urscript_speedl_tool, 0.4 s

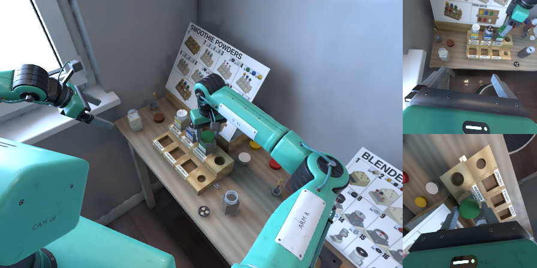R 35 679 589, 0 100 0, -95 0 -33, 57. L -294 557 571, 52 79 33, 53 0 -85, 110. Base. Camera 1624, 2 75 66, 100 -2 0

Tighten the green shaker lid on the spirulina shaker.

speedl(in_tool([-0.002, 0.002, 0.000, 0.00, 0.00, -1.96]), a=5) # right
rq_move(124) # right
speedl(in_tool([0.000, 0.000, 0.000, 0.00, 0.00, 0.00]), a=5) # left
rq_move(0) # left
set_base([0.000, 0.000, 0.000])
